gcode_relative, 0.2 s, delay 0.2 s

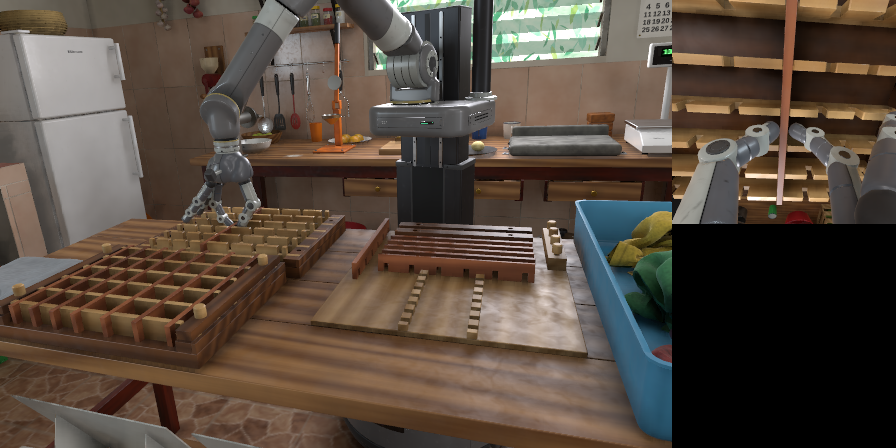R 547 -258 71, 1 -1 -100, 27 -96 1, 12, tips 0 -18 175, 30 123 159, 0 17 178, -30 124 157. Base. Camera 1355 626 418, -78 -55 -30, -56 82 -6

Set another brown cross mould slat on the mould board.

G91 G1 X-6.0 Y17.6 Z23.4 A0.1 B0.3 C3.5 S13.7
M100 (ring) 0.0 1.5 0.5
